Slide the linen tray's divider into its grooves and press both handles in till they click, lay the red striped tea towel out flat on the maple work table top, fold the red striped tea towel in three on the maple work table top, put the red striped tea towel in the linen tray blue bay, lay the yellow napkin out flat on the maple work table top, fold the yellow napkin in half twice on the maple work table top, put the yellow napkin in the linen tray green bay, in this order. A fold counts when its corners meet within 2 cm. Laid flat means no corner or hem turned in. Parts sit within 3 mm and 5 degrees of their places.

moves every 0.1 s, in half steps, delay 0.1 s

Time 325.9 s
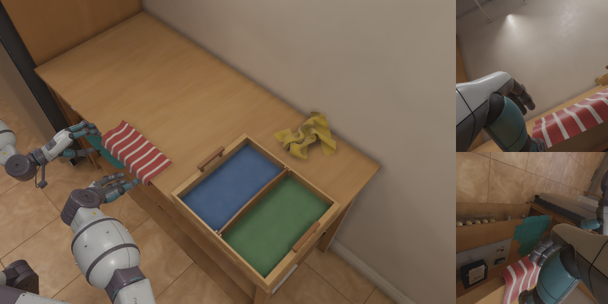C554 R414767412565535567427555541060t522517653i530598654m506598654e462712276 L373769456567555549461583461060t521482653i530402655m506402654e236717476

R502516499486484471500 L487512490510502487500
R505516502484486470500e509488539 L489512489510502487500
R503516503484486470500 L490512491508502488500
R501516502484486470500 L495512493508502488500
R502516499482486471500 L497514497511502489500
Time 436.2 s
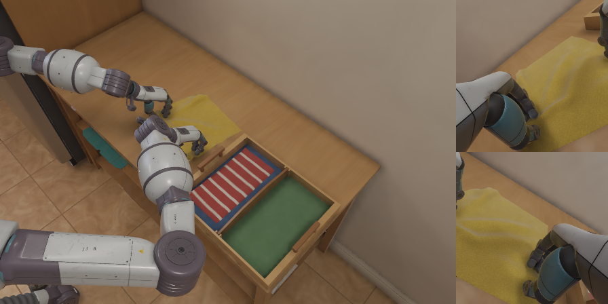C554 R463772448501600501581498558027t521536653i530583655m506582655e474705321 L431772493501600501419502441015t522457652i530424654m506420654e296709504

Ri500499500m500499500
Li500501500
Rt500493501 Lm500501500
R499502498i500499500 L500506500503500497500
R501494497 L498506501508500493500
R502490499t500495501 L497506499506500493500
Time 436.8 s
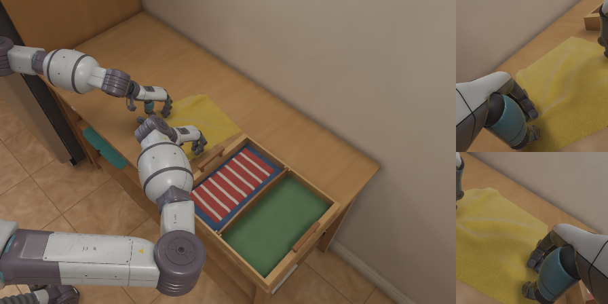C554 R463772448501600501581499558030t521532654i530582655m506582655e474705321 L431772493502600501419503441015t522459653i530424655m506422654e296709504

R502488499t500501500i500501500m500502500 Lm500501500
R500492500501500497500t500501499i500505500m500505500 Lm500502500
R501498497504500494500t500498499i500508500m500508500 Lt499502501
Rt500494499i500510500m500510500 Lt499503501
Rt500490500i500511500m500511500
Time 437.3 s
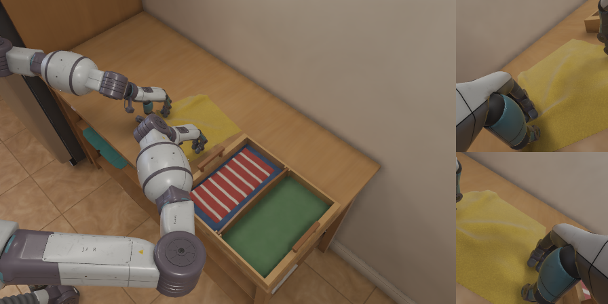C554 R464770448504600503581495559040t521527654i530588655m506588655e474705320 L431772493505600504419506441014t522459653i530424655m506424654e294710504

Rt501491500i500509500m500509500
Lt500501500i500501500m500501500
R501500502 Lt500499500m500500501
Lt500494499i500504499m500502500
Lt501489497i500507498m500503499
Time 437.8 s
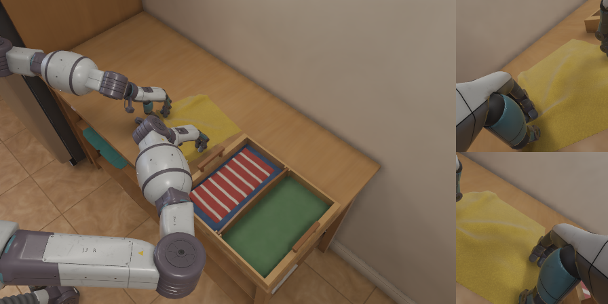C554 R464770448504600503581495558060t522518653i530598655m506598655e474705320 L431772493505600504419506441014t522458653i530425655m506424654e294710504

Lt501486496i500509497m500505498
Lt501484495i500510497m500505498
Lt501489496
Lt501488496i500508497m500503499
Lt502487495i499511496m500503499
